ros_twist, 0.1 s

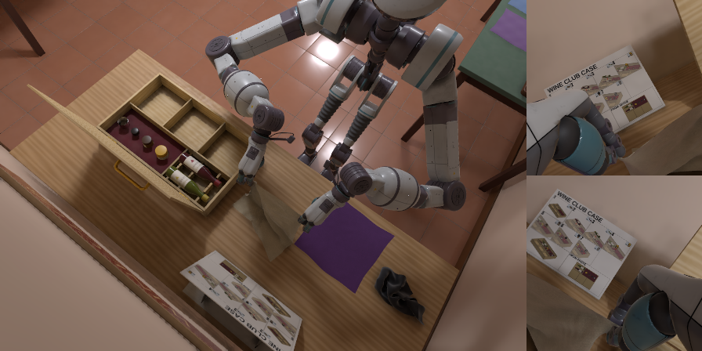R 735 -94 1021, 17 6 -98, 98 7 17, 0, tips 20 51 153, 30 63 155, 6 61 152. L 737 156 1021, 17 -14 -98, -98 4 -17, 0, tips 18 -62 149, 31 -62 155, 3 -61 154. Base. Camera 1156 166 2197, -36 -18 -91, -59 80 8

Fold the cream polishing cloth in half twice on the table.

right_twist: {linear: {x: -0.072, y: -0.005, z: -0.070}, angular: {x: 0.00, y: -0.06, z: -0.01}}
right_gripper: {position: 0.000}
right_thumb: {thumb_x: 0.000, thumb_y: 0.000, thumb_z: 0.000}
right_index: {index_x: 0.000, index_y: 0.000, index_z: 0.000}
right_middle: {middle_x: 0.000, middle_y: 0.000, middle_z: 0.000}
left_twist: {linear: {x: -0.078, y: 0.010, z: -0.079}, angular: {x: 0.00, y: 0.00, z: 0.00}}
left_gripper: {position: 0.000}
left_thumb: {thumb_x: 0.000, thumb_y: 0.000, thumb_z: 0.000}
left_index: {index_x: 0.000, index_y: 0.000, index_z: 0.000}
left_middle: {middle_x: 0.000, middle_y: 0.000, middle_z: 0.000}
cmd_vel: {linear: {x: 0.000, y: 0.000}, angular: {z: 0.00}}
